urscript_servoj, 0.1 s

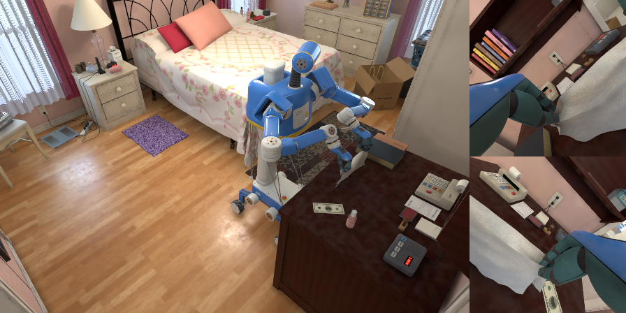R joints 67 71 -59 131 -130 80 -102, 530 -161 987, 11 0 -99, 99 -1 11, 0, tips 15 41 123, 21 54 125, 4 54 124. L joints 54 44 -52 133 16 -99 75, 534 65 987, 38 0 -93, -93 1 -38, 0, tips 16 -36 126, 22 -50 126, 4 -50 126. Torso joints 568. Base. Camera 1011 -1387 2121, -55 51 -66, 69 72 -2
servoj([1.1616, 1.2437, -1.0367, 2.2943, -2.2704, 1.3956, -1.7773]) # right
rq_move(255) # right
set_thumb([0.015, 0.041, 0.123]) # right
set_index([0.021, 0.054, 0.125]) # right
set_middle([0.004, 0.054, 0.124]) # right
servoj([0.9361, 0.7732, -0.9046, 2.3223, 0.2736, -1.7301, 1.3056]) # left
rq_move(255) # left
set_thumb([0.016, -0.036, 0.126]) # left
set_index([0.022, -0.050, 0.126]) # left
set_middle([0.004, -0.050, 0.126]) # left
set_torso([0.568])
set_base([0.000, 0.000, 0.0000])

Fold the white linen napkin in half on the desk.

servoj([1.1983, 1.1843, -1.0467, 2.1456, -2.2712, 1.3568, -1.8596]) # right
set_thumb([0.016, 0.054, 0.118]) # right
set_index([0.020, 0.045, 0.121]) # right
set_middle([0.004, 0.050, 0.123]) # right
servoj([0.9664, 0.7827, -0.9128, 2.2090, 0.2350, -1.6068, 1.2892]) # left
set_thumb([0.016, -0.049, 0.122]) # left
set_index([0.021, -0.042, 0.123]) # left
set_middle([0.004, -0.046, 0.124]) # left
set_base([0.000, 0.000, 0.0005])
